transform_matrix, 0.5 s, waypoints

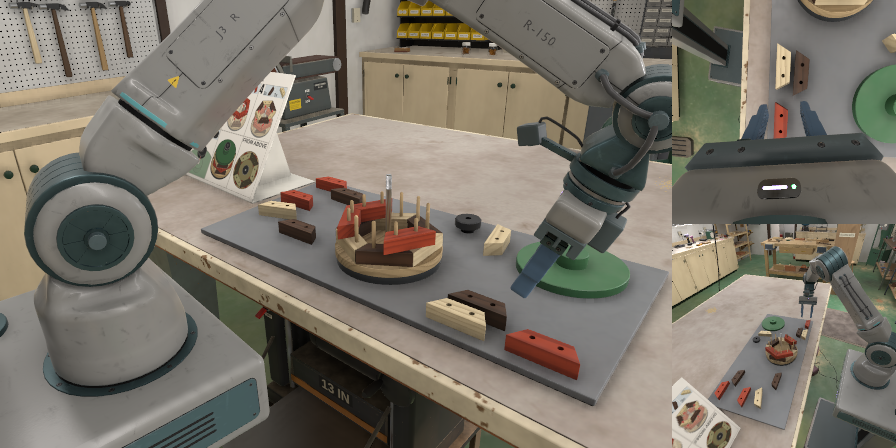R 456 -270 114, -11 39 -92, 96 27 -1, 46. Base. Camera -54 -531 426, 58 70 -41, 76 -65 -4
matrix: -0.241 0.964 -0.114 0.456 0.883 0.267 0.386 -0.270 0.402 -0.007 -0.915 0.114; gripper: 0.046
base: 0.000 0.000 0.000

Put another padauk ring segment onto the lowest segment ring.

matrix: -0.114 0.992 -0.053 0.450 0.910 0.126 0.395 -0.302 0.399 -0.003 -0.917 0.092
